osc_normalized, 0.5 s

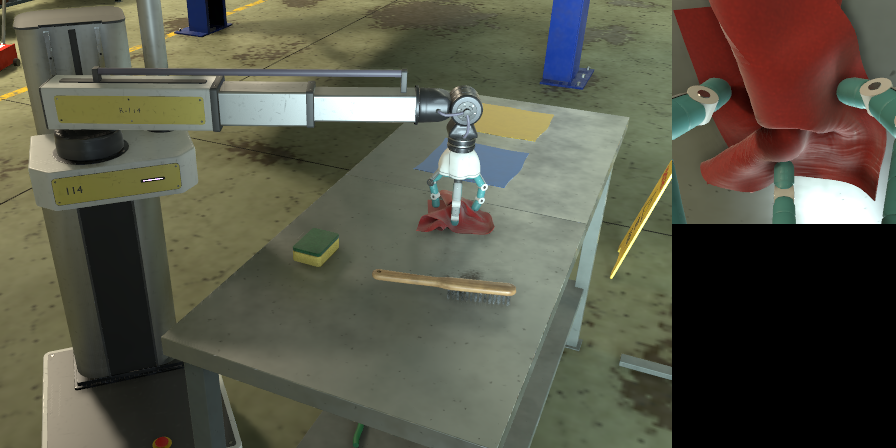R 332 761 20, -1 0 -100, 85 52 0, 85, tips 0 -50 147, 44 25 147, -43 25 146. Camera 1637 34 792, -83 28 -48, 32 95 0

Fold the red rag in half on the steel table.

[0.000, -0.002, -0.026, 0.000, 0.000, 0.000, -0.20, 0.000, 0.000, 0.000, 0.000, 0.000, 0.000, 0.000, 0.000, 0.000]
